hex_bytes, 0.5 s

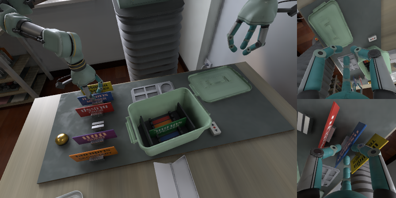R -280 471 440, 0 100 0, -19 0 98, 30, tips 0 -24 147, 20 11 147, -20 12 147. L 294 293 451, 0 100 0, 35 0 -94, 23, tips 0 20 146, 17 -10 146, -17 -10 146. Base. Camera 554, -5 76 64, 100 7 0

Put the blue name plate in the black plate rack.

7F97FB80F800800800D9F8008777FE7BE7DA8018687C0801800800800800800800D5C800800800800800800800800800800800800
